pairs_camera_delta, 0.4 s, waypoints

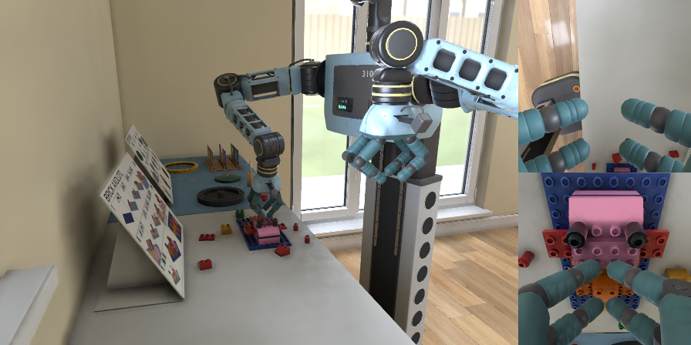R 16 116 1166, -5 87 50, -97 8 -23, 5, tips 19 -11 130, 19 10 128, -19 9 128, -19 -9 129. L 210 19 645, 1 96 26, -97 8 -24, 22, tips 19 19 109, 19 -19 109, -19 -19 109, -19 19 109. Base. Camera 511, -1 -96 -27

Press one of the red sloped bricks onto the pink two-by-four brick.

R: position x=+1 y=-9 z=-5 rotation rx=+0.2 ry=+0.0 rz=+0.1 grip=+71 thumb thumb_x=+0 thumb_y=-35 thumb_z=+1 index index_x=+0 index_y=+36 index_z=+3 middle middle_x=+0 middle_y=+38 middle_z=+3 ring ring_x=+0 ring_y=-38 ring_z=+2 | L: position x=+0 y=+0 z=+0 grip=+1 thumb thumb_x=+0 thumb_y=+0 thumb_z=+0 index index_x=+0 index_y=+0 index_z=+0 middle middle_x=+0 middle_y=+0 middle_z=+0 ring ring_x=+0 ring_y=+0 ring_z=+0 | base forward=+0 left=+0 turn_left=+0.0
